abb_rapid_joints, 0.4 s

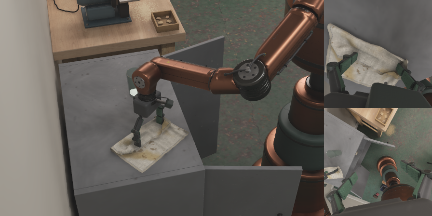R joints 102 25 -66 70 -80 102 -112, 501 94 1326, 0 0 -100, 0 -100 0, 138. L joints 9 65 -16 83 66 -80 1, 438 661 905, 0 1 -100, -3 -100 -1, 131. Torso joints 572. Camera -309 1710 2177, 41 -62 -67, -85 -53 -3
T_ROB_R: MoveAbsJ [102.4,24.6,-66.1,69.8,-79.7,101.9,-111.7], vmax, fine, tool0;
T_ROB_R: g_MoveTo 138.0;
T_ROB_L: MoveAbsJ [9.0,65.4,-16.4,83.1,66.3,-80.5,1.3], vmax, fine, tool0;
T_ROB_L: g_MoveTo 131.2;
Set_torso [572.5];

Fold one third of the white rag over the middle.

T_ROB_R: MoveAbsJ [102.5,24.5,-66.1,69.6,-79.7,101.9,-111.8], vmax, fine, tool0;
T_ROB_L: MoveAbsJ [9.9,63.3,-14.9,81.0,64.2,-81.9,17.3], vmax, fine, tool0;
T_ROB_L: g_MoveTo 131.0;
